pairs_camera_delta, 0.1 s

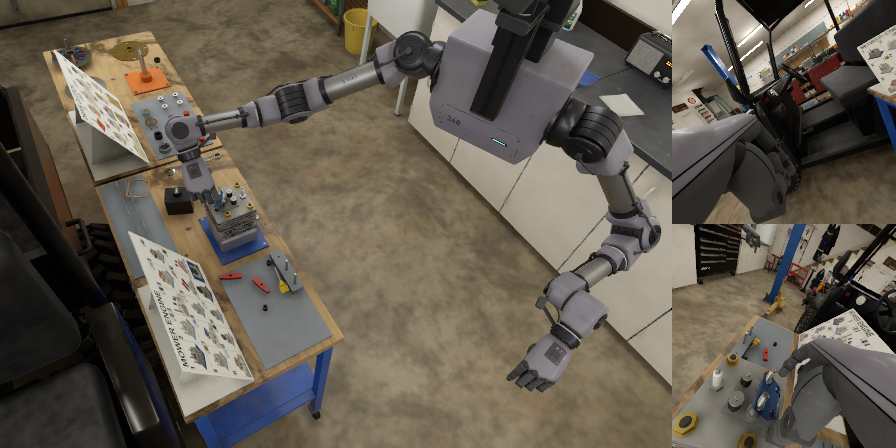R -362 -78 1373, 7 56 83, 38 75 -54, 39, tips 15 9 124, 24 83 125, 5 44 74, -11 40 66, -27 38 59. L 409 356 1069, -38 70 60, 58 -32 75, 0, tips 21 -44 80, 20 -47 125, 5 -44 74, -11 -40 66, -27 -37 60. Base. Camera 1256, 9 -61 -78

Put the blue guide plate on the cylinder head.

R: position x=-1 y=+6 z=+10 rotation rx=+0.4 ry=-0.2 rz=+0.2 grip=+1 thumb thumb_x=+0 thumb_y=+0 thumb_z=+0 index index_x=+0 index_y=+0 index_z=+0 middle middle_x=+0 middle_y=+0 middle_z=+0 ring ring_x=+0 ring_y=+0 ring_z=+0 little little_x=+0 little_y=+0 little_z=+0 | L: position x=+0 y=+0 z=+1 rotation rx=+0.1 ry=+0.0 rz=+0.0 thumb thumb_x=+0 thumb_y=-1 thumb_z=+0 index index_x=+0 index_y=+0 index_z=+0 middle middle_x=+0 middle_y=+0 middle_z=+0 ring ring_x=+0 ring_y=+0 ring_z=+0 little little_x=+0 little_y=+0 little_z=+0 | base forward=+0 left=+0 turn_left=+0.0
